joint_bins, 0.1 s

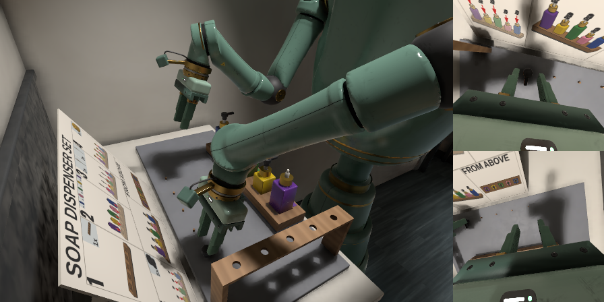R joints 24 1 -5 108 56 -142 61, 486 -219 190, 34 0 -94, 0 -100 0, 38. L joints 83 4 -127 62 -112 53 -124, 540 62 61, 26 1 -97, 0 -100 -1, 38. Torso joints 473. Base. Camera 687 368 493, -42 -73 -54, -88 48 4

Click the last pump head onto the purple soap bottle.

128 128 128 128 128 128 128 88 127 128 128 126 128 127 128 88 128 128 128 128
